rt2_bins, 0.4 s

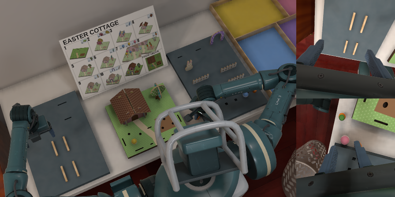R 321 -195 77, 0 1 -100, 87 50 0, 37. L 450 419 217, 0 0 -100, 1 -100 0, 90. Base. Camera -272 242 1614, 45 -16 -88, -41 -91 -4

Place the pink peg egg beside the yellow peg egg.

0 127 127 121 128 128 128 170 128 128 128 128 128 128 47 128 128 128
